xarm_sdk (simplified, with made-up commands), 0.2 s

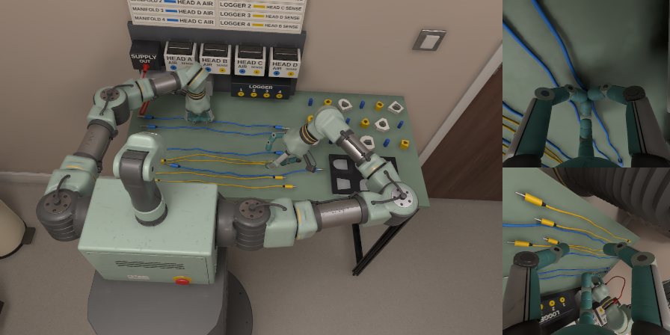R 353 -292 1000, 0 55 -84, 0 84 55, 59, tips 0 -37 147, 32 19 147, -32 19 146. L 597 -25 873, 7 0 -100, 99 9 7, 1, tips 0 11 133, 5 -3 133, -7 -5 132. Base. Camera -339 -192 2035, 53 -2 -85, 3 -100 5
right.set_servo_cartesian([353.1, -292.4, 999.9, 146.9, 0.1, -180.0])
right.set_gripper_position(352)
right.move_thumb(0.0, -37.5, 146.7)
right.move_index(32.2, 19.0, 146.7)
right.move_middle(-32.4, 18.8, 146.5)
left.set_servo_cartesian([596.7, -24.8, 872.9, 176.2, 0.3, 95.2])
left.set_gripper_position(8)
left.move_thumb(0.0, 11.4, 133.2)
left.move_index(5.0, -3.4, 133.0)
left.move_middle(-7.1, -4.7, 132.2)
base.move(0.0, 0.0, 0.0)

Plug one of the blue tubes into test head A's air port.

right.set_servo_cartesian([352.5, -292.2, 1000.3, 147.0, 0.2, -180.0])
right.move_thumb(0.0, -37.6, 146.7)
right.move_index(32.2, 19.1, 146.6)
right.move_middle(-32.5, 18.9, 146.4)
left.set_servo_cartesian([586.1, -26.0, 925.5, 176.4, 0.2, 94.8])
left.set_gripper_position(0)
left.move_thumb(0.0, 6.9, 130.4)
left.move_index(0.0, 0.0, 129.3)
left.move_middle(-3.3, -1.6, 129.9)
